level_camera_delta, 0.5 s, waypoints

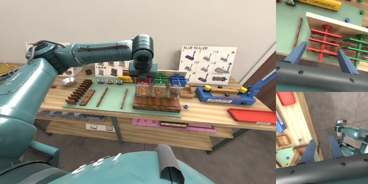R 413 154 160, 0 100 -1, -10 -1 -99, 35. L 24 269 388, 5 87 50, 100 0 -9, 79. Base. Head 14 42. Camera 487, 0 67 74, 100 0 0

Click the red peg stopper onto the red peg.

R500500500501500500500 L495462485500502500500 B500500500 E501500
